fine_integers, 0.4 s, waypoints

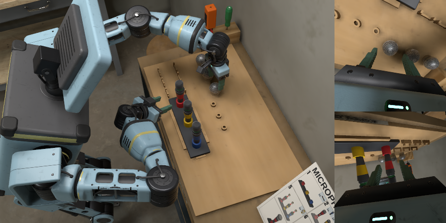R 434 91 109, 67 54 -51, -62 78 0, 50. L 660 179 92, 0 0 -100, -30 95 0, 70. Base. Camera 414 -749 1291, 2 56 -83, 99 -13 -6
43412,9141,10874,-7050,20130,4040,5003,66029,17866,9233,-4821,31004,48,6985,0,0,0

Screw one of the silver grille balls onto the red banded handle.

46016,10193,8708,-7137,19456,4198,5003,66027,17866,9033,-4806,30996,43,6985,1,-2,0
